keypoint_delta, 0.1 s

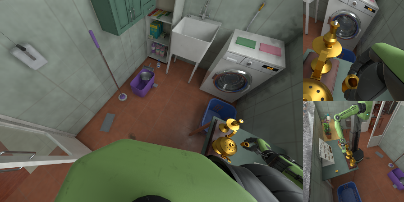R 607 702 61, -9 99 10, 70 -1 71, 24, tips 15 27 124, 24 66 125, 6 66 125, -10 43 56. Base. Camera 932, 0 88 48, 100 0 0

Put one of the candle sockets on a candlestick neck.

R494493515522501522507498494t504530489i498484495m500486494r500499500 B500500500
